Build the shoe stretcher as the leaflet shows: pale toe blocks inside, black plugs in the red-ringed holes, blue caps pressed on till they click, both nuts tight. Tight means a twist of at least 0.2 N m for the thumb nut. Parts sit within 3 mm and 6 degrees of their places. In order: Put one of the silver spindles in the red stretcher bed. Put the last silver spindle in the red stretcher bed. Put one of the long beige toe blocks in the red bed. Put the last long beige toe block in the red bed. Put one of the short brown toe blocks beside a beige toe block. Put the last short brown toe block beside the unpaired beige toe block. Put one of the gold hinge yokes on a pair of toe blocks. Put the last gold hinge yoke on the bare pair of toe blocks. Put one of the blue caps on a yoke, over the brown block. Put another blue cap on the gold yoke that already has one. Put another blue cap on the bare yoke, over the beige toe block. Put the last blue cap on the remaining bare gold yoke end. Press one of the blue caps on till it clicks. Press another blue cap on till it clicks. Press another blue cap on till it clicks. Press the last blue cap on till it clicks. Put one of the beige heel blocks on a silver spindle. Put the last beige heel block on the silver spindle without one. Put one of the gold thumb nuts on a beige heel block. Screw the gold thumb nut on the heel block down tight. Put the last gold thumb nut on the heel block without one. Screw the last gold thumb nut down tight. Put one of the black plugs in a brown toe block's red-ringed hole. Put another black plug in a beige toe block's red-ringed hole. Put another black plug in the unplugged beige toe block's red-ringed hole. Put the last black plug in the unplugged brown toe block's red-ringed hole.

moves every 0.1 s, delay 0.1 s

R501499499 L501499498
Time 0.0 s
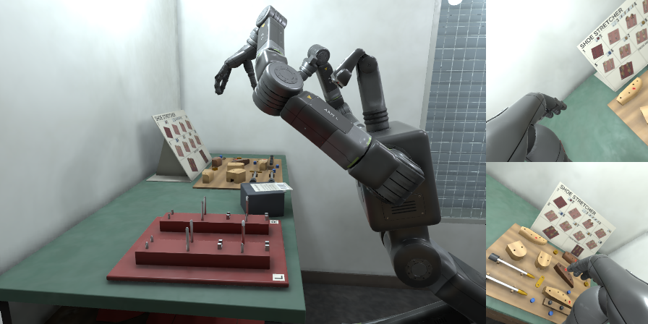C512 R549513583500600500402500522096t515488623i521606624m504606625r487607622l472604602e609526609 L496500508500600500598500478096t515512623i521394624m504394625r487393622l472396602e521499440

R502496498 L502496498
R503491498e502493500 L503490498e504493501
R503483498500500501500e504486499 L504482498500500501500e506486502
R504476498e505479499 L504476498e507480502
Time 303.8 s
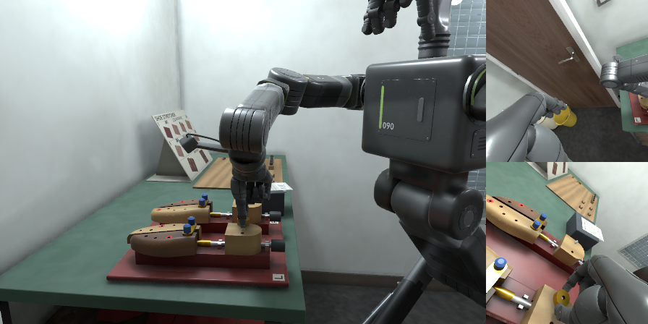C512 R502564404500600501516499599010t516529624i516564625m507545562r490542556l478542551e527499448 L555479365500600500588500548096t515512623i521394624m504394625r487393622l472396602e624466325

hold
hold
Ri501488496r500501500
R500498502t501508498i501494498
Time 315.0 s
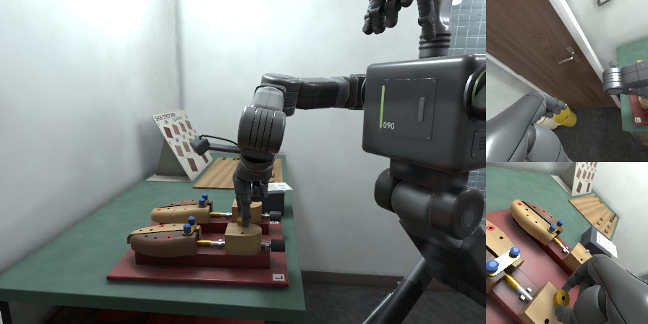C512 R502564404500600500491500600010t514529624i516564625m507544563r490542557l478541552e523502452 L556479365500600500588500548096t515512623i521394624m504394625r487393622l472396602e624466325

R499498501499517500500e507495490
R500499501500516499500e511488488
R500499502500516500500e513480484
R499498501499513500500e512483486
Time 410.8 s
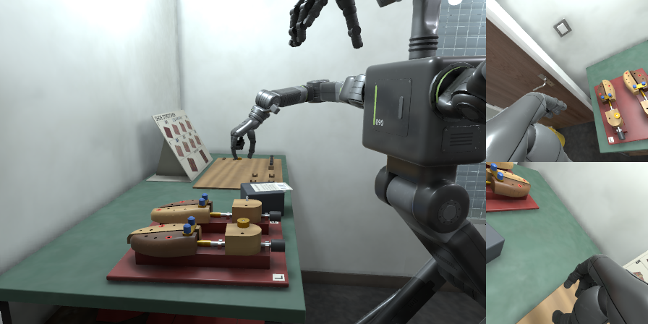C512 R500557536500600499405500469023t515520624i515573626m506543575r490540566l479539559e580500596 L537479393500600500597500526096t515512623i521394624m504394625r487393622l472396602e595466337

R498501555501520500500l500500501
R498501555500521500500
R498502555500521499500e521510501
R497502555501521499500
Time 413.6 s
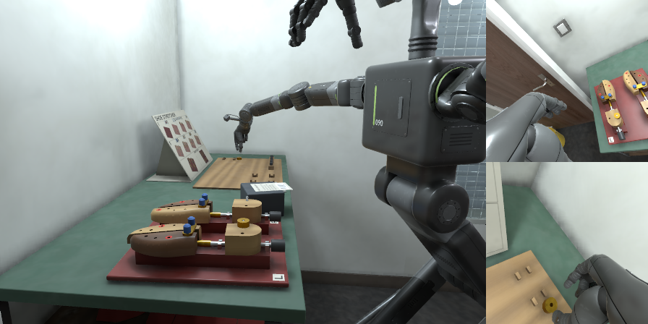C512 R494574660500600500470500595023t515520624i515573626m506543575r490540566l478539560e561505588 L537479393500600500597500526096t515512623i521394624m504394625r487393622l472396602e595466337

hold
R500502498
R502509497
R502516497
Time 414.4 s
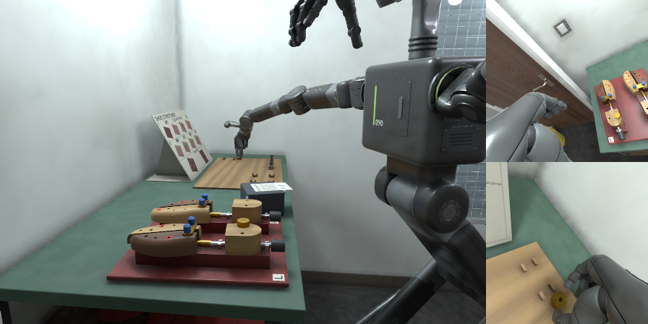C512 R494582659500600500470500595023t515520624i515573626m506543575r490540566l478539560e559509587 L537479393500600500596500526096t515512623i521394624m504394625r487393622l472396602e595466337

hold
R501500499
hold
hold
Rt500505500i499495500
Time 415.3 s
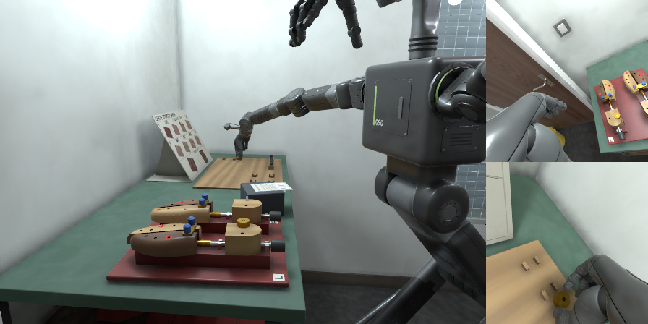C512 R494584659500600500470500595016t515525624i515570626m506543574r490540566l478539560e558511586 L537479393500600500596500526096t515512623i521394624m504394625r487393622l472396602e595466337

Rt500504500i501492499
Rt500504500i501491499
Rt500501500i500496499
Rt500505498i500493498m500500499l501500499
Rt500509497i501489496m500500497r500500497l501500497
R500492498t501510497i502488497
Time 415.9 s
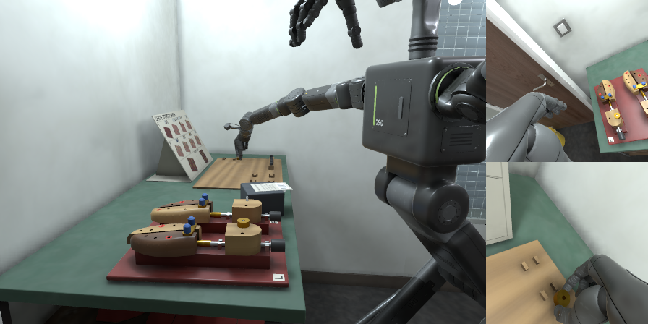C512 R494584659500600500470500595011t515528625i515565626m506543574r490540566l479539560e558511586 L537479393500600500597500526096t515512623i521394624m504394625r487393622l472396602e595466337

R500477498i502489497m500500497r500500497
R501458498t501510498m500500497r500500497l501500497
R501445496500499500500i501490497m500500497
R501443488499496500500m500500497r500500497
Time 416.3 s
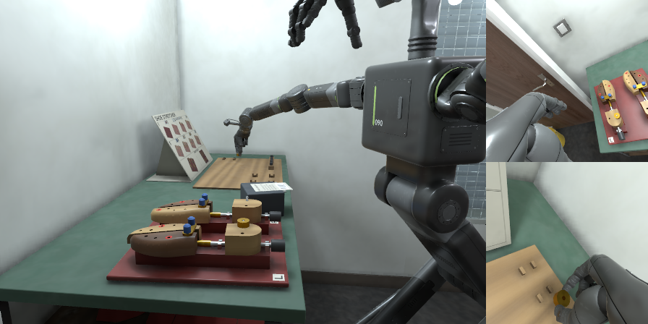C512 R494577659500600500470500595010t515528624i516564625m506544570r490540562l479539557e562506588 L537479393500600500597500526096t515512623i521394624m504394625r487393622l472396602e595466337

R501450473499490500500t501511497m500500497r500500497l500500498
R502463459500485500500
R502477448500481500500m500500497r500501497l500500498
R502490443500480500500
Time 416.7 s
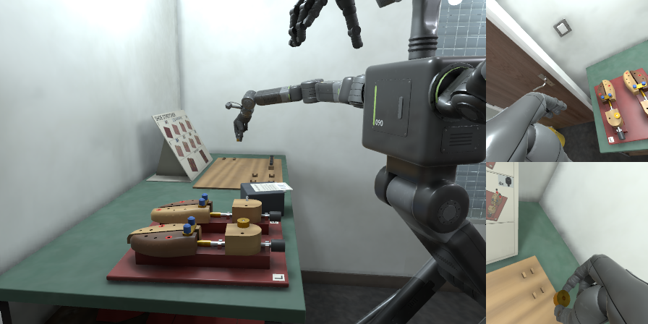C512 R495557650500600500459500591010t515528624i515564625m506544567r490540559l479540554e577500595 L537479393500600500597500526096t515512623i521394624m504394625r487393622l472396602e595466337

R502497441499479500500t501510498m500500497l500501498
R502499441499478500500e527512504 Le500500500
R502500441499478499500m500501498r499501499e522512502
R501500441499478499500e517510501
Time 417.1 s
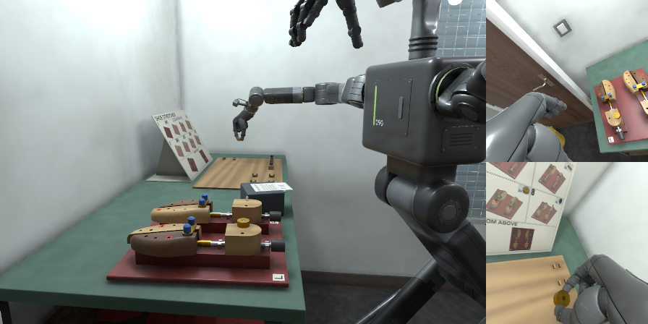C512 R496555629500600500436500577010t515528624i515564625m506544564r491541557l479540552e590503598 L537479393500600500596500526096t515512623i521394624m504394625r487393622l472396602e595466337

R501501440499478499500t501511497r499502499l500501499e513506501
R502501441499478500500e510506500
R502501441499479500500
R502499441499479500500
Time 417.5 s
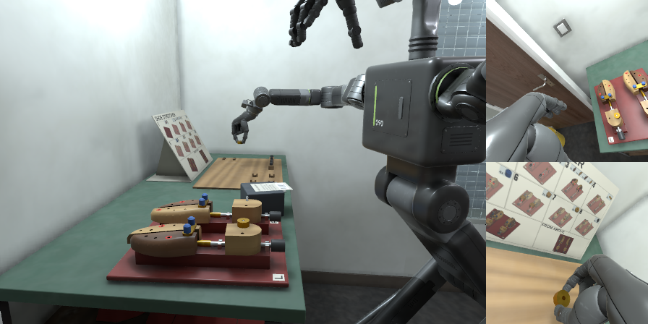C512 R497555606500600500416500555011t515529624i515564625m506545563r490542556l478541551e596507599 L537479393500600500596500526096t515512623i521394624m504394625r487393622l472396602e595466337

R502500442499479499500
R501500443499479499500
R501500442499479499500
R501499442499478500500
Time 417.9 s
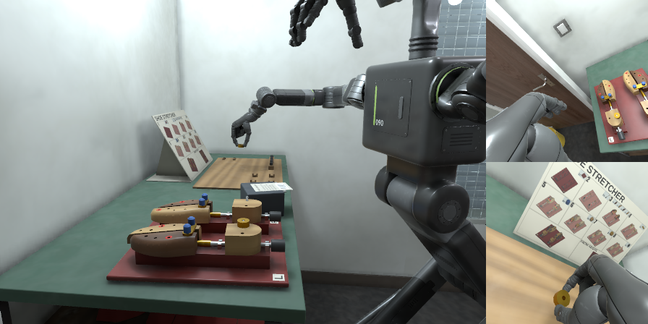C512 R498555583500600500404500529011t515529624i515564625m506545563r490542556l478541551e597506599 L537479393500600500596500526096t515512623i521394624m504394625r487393622l472396602e595466337

R502499442499478500500
R502499443500479500500
R502499442500479500500
R501500442499479500500
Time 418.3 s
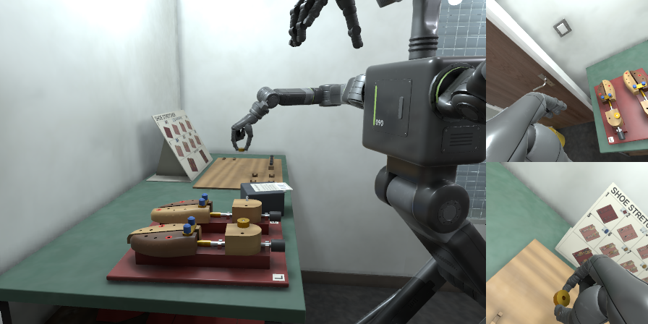C512 R499555561500600500400500500011t515529624i515564625m506545563r490542556l478541551e592504598 L537479393500600500597500526096t515512623i521394624m504394625r487393622l472396602e595466337

R501500443499479500500
R501499442499479500500
R502499442500479500500
R502499443500480500500e465486489 Le500500500
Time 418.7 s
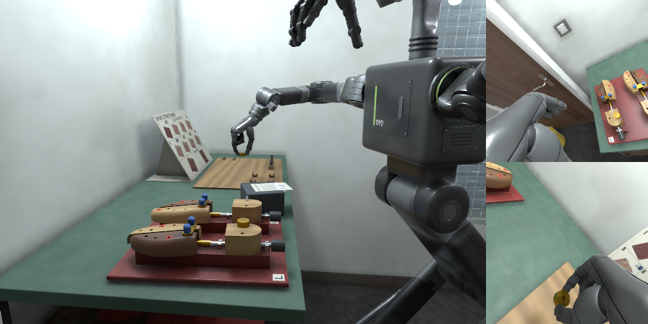C512 R499555538500600500404500471011t515529624i515564625m506545563r490542556l478541551e582501597 L537479393500600500597500526096t515512623i521394624m504394625r487393622l472396602e595466337

R502499444500480500500e463483486
R501498443499479500500
R502500443499479500500
R502500443499479500500
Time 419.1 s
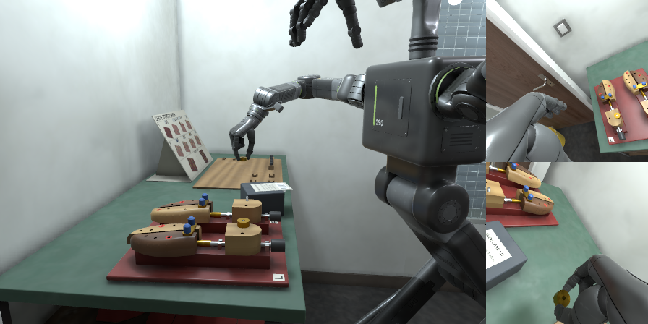C512 R500555516500600500416500446011t515529624i515564625m506545563r490542556l478541551e567495591 L537479393500600500596500526096t515512623i521394624m504394625r487393622l472396602e595465337

R502499443500479500500e458487472
R502499443500479500500e459488470
R502499444499479500500e461488466
R502499444499479500500
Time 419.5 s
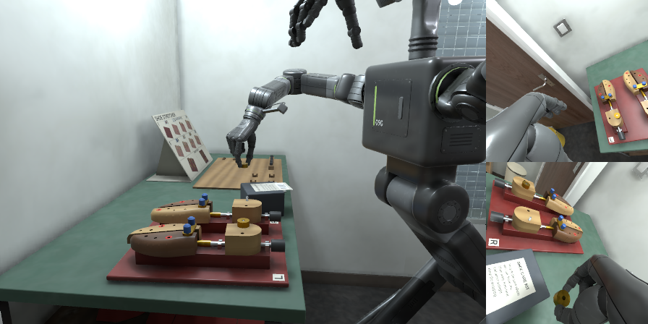C512 R501555493501600500435501424011t515529624i515564625m506545563r490542556l478541551e550490580 L537479393500600500596500526096t515512623i521394624m504394625r487393622l472396602e595466337

R502499443499479501500
R502499443499480501500
R502499444499480500500
R503499444500479500500e470503452
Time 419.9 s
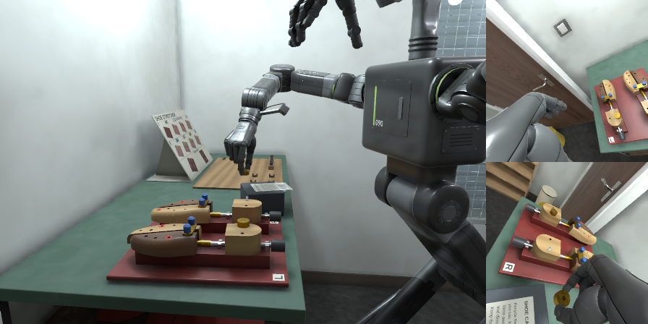C512 R502555471500600500459500409011t515529624i515564625m506545563r490542556l478541551e536488564 L537479393500600500597500526096t515512623i521394624m504394625r487393622l472396602e595466337

R503501444500479500500e473505450
R503504450499482501500
R502508462499486500500
R502509477499491500500
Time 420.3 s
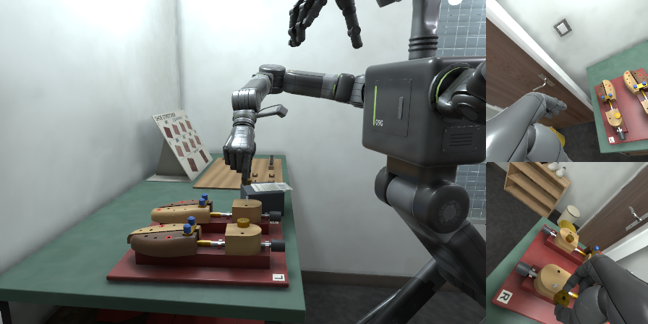C512 R503556449501600500486500401011t515529624i515564625m506545563r490542556l478541551e525490545 L537479392500600500597500526096t515512623i521394624m504394625r487393622l472396602e595465337

R501506490
R501501498499499501500
hold
hold
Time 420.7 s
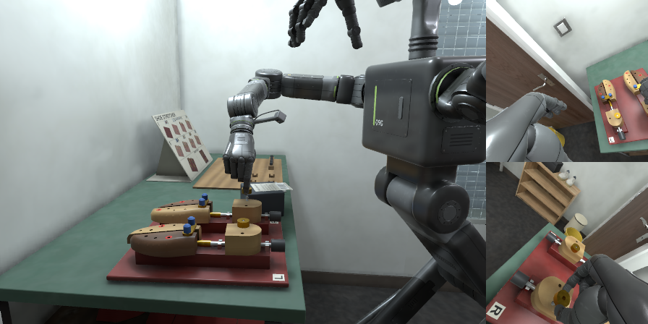C512 R503559442501600500494500400011t515529624i515564625m506545563r490542556l478541551e523494539 L537479392500600500596500526096t515512623i521394624m504394625r487393622l472396602e595466337

hold
R501500503
R501502504
R501504504
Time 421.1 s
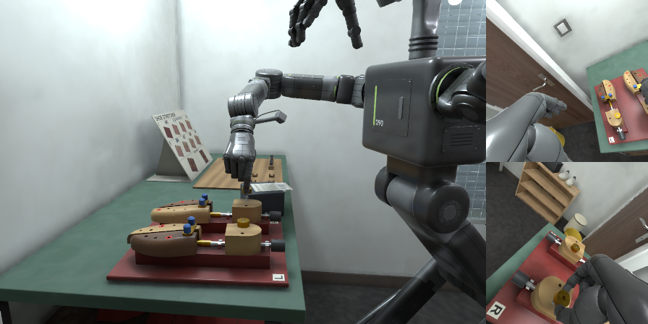C512 R503559443500600500494500400011t515529624i515564625m506545563r490542556l478541551e523494540 L537479392500600500597500526096t515512623i521394624m504394625r487393622l472396602e595466337

R501504503
R501504502
R501503501
R501502500
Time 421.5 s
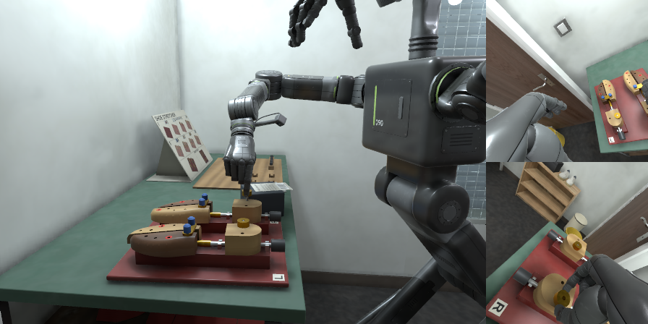C512 R503561443500600500494500400011t515529624i515564625m506545563r490542556l478541551e523495540 L537479392500600500596500526096t515512623i521394624m504394625r487393622l472396602e595466337

R501502500
R501502501
R501502501
R501502501
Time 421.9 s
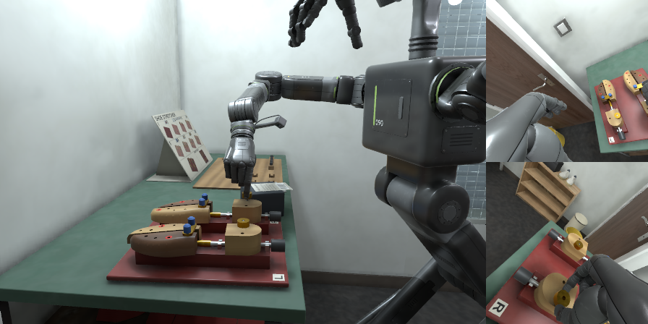C512 R503562443500600500494500400011t515529624i515564625m506545563r490542556l478541551e523495540 L537479392500600500596500526096t515512623i521394624m504394625r487393622l472396602e595466337

R501502501
R501502501
hold
hold
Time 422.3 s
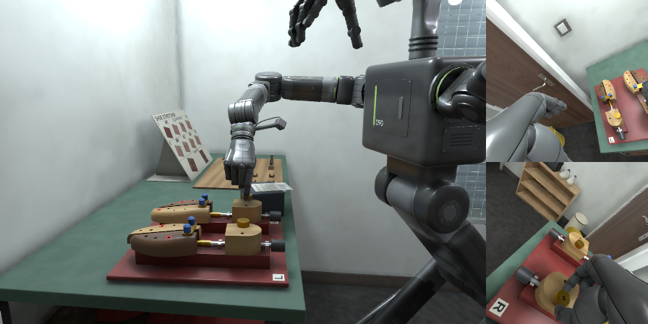C512 R503564443500600499494499400010t515529624i515564625m506545563r490542556l478541551e523496540 L537479392500600500596500526096t515512623i521394624m504394625r487393622l472396602e595466337

hold
R500500501501512500500t500512496i502488497e501478497
R500500502501524500500t501516495i503485496
R501499502500530500500t501517495i503484495e502479498
R501500501500533500500t501516495e500507504
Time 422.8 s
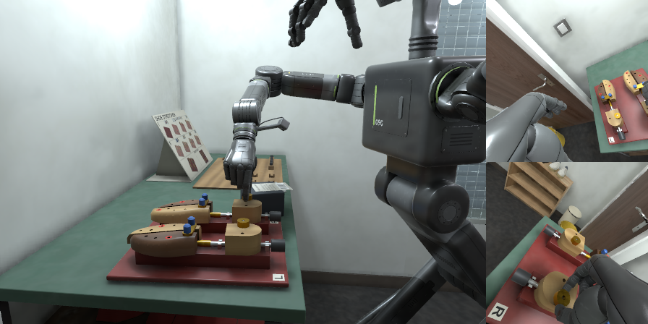C512 R503564443500600500479500402010t515529624i516564626m506545563r490542556l478541551e523490539 L537479393500600500597500526096t515512623i521394624m504394625r487393622l472396602e595465337

R500500501500537500500r500501500
R500499501500541500500t503516495
R500499501500546500500
R500499501500551500500
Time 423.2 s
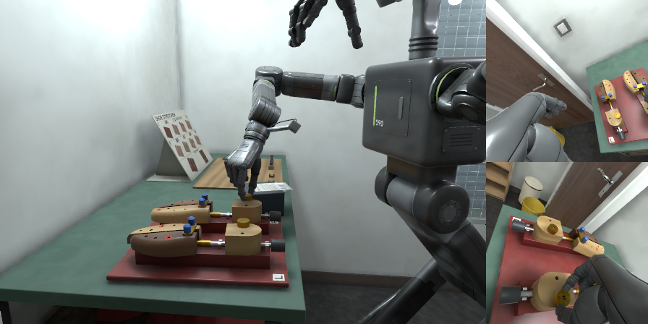C512 R503564443501600500436501423010t514530624i516564626m506545563r490543556l478541551e523492538 L537479393500600500597500526096t515512623i521394624m504394625r487393622l472396602e595466337

R500499501500555501500e492507460
R499499501501556501500
R499499501501557500500e495507450
R499499501501557500500
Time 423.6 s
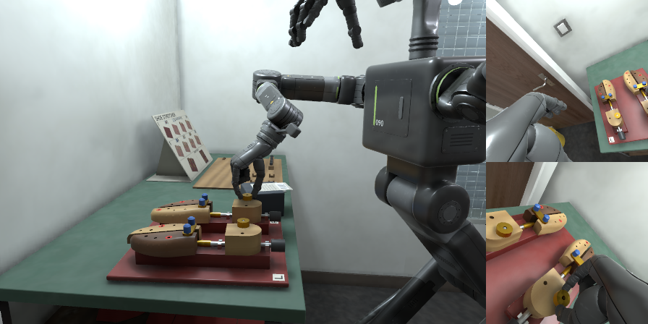C512 R503564443500600499401500484010t514529624i517563625m506545563r490543556l478541550e520496525 L537479392500600500596500526096t515512623i521394624m504394625r487393622l472396602e595465337

R500499501501557500500t504517495i501486496e501511451
R500499502501557499500e504502453
R500499502501557499500e507489454
R500499501500557500500
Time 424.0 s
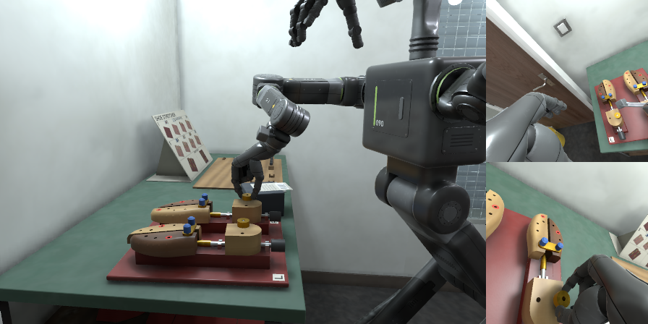C512 R503564443500600499418501557011t514528624i516563625m506545563r490543556l478541550e520499506 L537479392500600500596500526096t515512623i521394624m504394625r487393622l472396602e595465337

R500499501500556500500
R500499502500556499500e507513473
R500499502500541499500t505518495
R500499501500521499500
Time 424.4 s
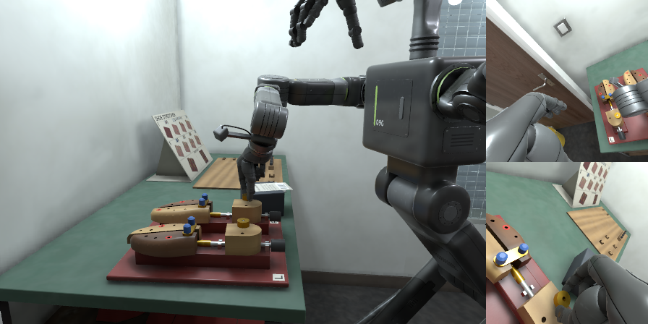C512 R503564443500600500480500598011t514528624i516563626m506545563r490543556l478541550e523501493 L537479392500600500596500526096t515512623i521394624m504394625r487393622l472396602e594465337

hold
hold
hold
R499498501500500500500t503512497i501491497e501495499
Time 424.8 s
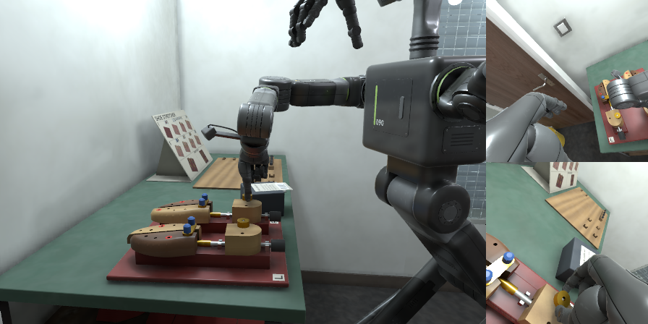C512 R504564443500600500498500600010t514528624i515563626m506545563r490543556l478541550e524502491 L537479392500600500596500526096t515512623i521394624m504394625r487393622l472396602e594465337

R499497501t501503499i500498499
Rt500499500i500501500
R500498501499497500500t500499500i500501500
R500499501499479500500t500498500i500502500e497499508
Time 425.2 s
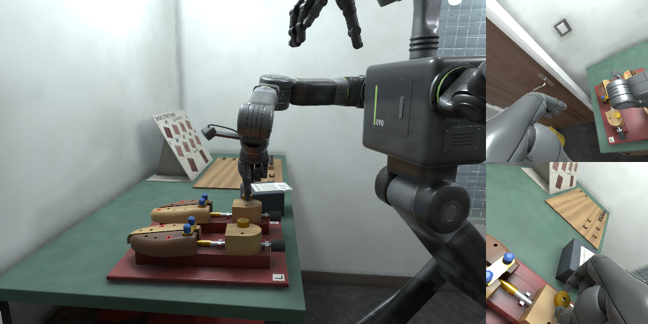C512 R503563443500600501498499600013t514527624i515564625m506545563r490543556l478541550e524501490 L537479392500600500597500526096t515512623i521394624m504394625r487393622l472396602e594465337

R501500501499459500500i500503500
R501499501499446500500t501495500i500507500m500500502r500499502l500499501e494483523
R501498501500444500500t501495500m500497504r500500504l500499503
R501499501500443500500t501497500m500499509r500499504l501498506
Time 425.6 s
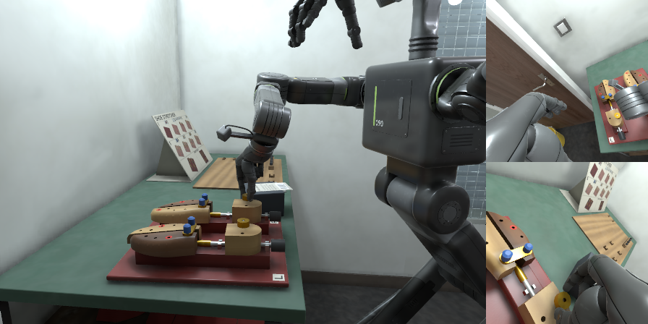C512 R503564443500600500455500589017t514524624i515568626m506545563r490543556l478541551e522498496 L537479392500600500597500526096t515512623i521394624m504394625r487393622l472396602e594465337

R502500501500444499500t501500500i500501500m500500508r500497504l500500504
R501499501500444500500m500501506r500497504l500500502
R501499501500444500500t500501500r500499504l500500502
R501499501500444500500m500500502r500501504
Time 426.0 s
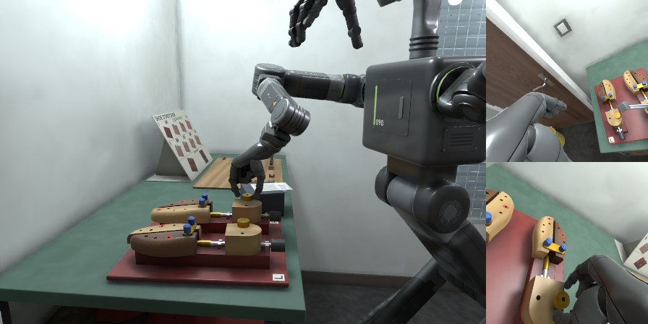C512 R503564443500600500405500532021t515521624i515572626m506543572r490540562l478540556e520491511 L537479392500600500597500526096t515512623i521394624m504394625r487393622l472396602e595465337

R501499501500443500500r500500502e504492549
R500498501499444500500r500500502l501500502
R500499502499445499500e508493541
R500499502499452499500
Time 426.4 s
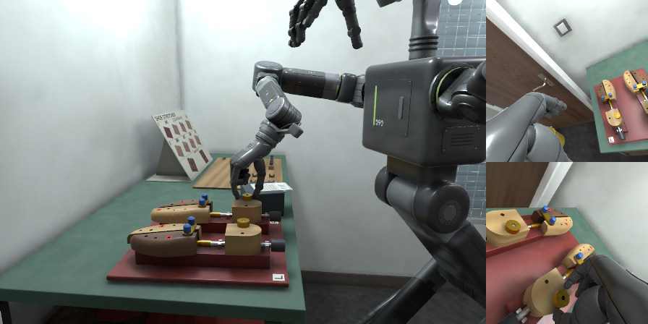C512 R503564443500600501410500456021t515522624i515572626m506543574r490540565l478540558e521489529 L537479392500600500597500526096t515512623i521394624m504394625r487393622l472396602e595466337

R500499501499458499500l500499501
R500499501499463499500
R499498501499466500500
R499498500499469500500
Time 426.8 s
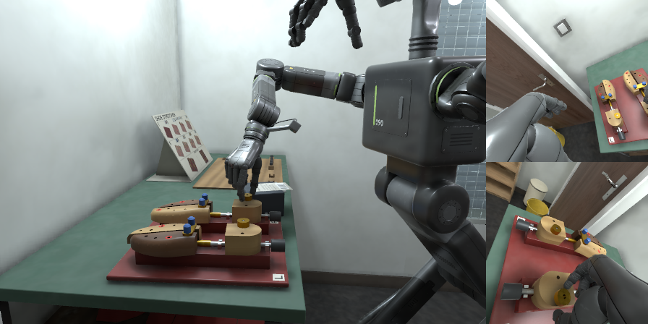C512 R504564444500600501451501413021t515522624i515572626m506543574r490540566l478539559e523486537 L537479393500600500596500526096t515512623i521394624m504394625r487393622l472396602e595466337

R499499500499471500500e498522505
R500499501500470500500e497538506
R500500502500465500500
R501499501499460500500
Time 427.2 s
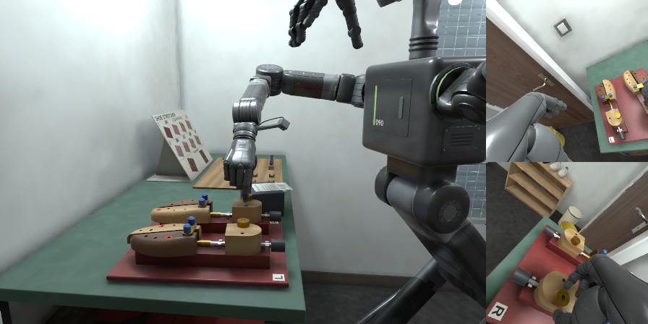C512 R503563443500600500490500401021t515522624i515572626m506543574r490540566l478539560e523493539 L537479392500600500596500526096t515512623i521394624m504394625r487393622l472396602e595466337

R501499500499455500500
R501499500500450500500
R501499500500446500500e493513455
R501499500500444500500
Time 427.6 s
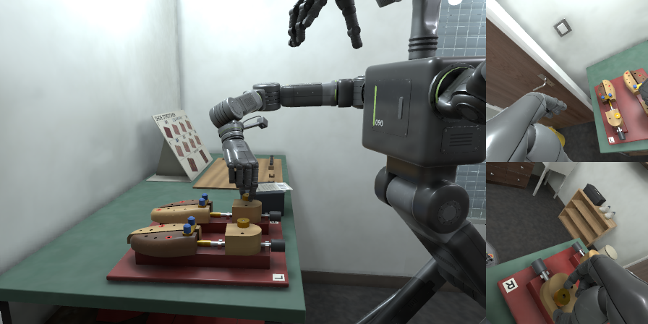C512 R503564444500600500547500412021t515522624i515572626m506543574r490540566l478539560e521506532 L537479393500600500597500526096t515512623i521394624m504394625r487393622l472396602e595466337

R501499501500443501500
R501499501500443501500e500498438
R501499501500452501500
R500498501501473500500
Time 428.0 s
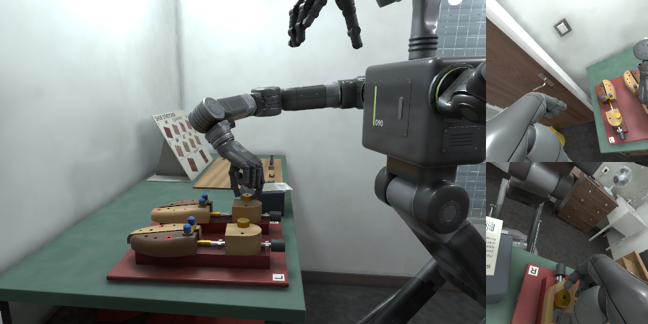C512 R503564443500600499595499469021t515522624i515572626m506543574r490540566l478539560e520508511 L537479392500600500596500526096t515512623i521394624m504394625r487393622l472396602e595466337

R500499502501490501500
hold
hold
hold
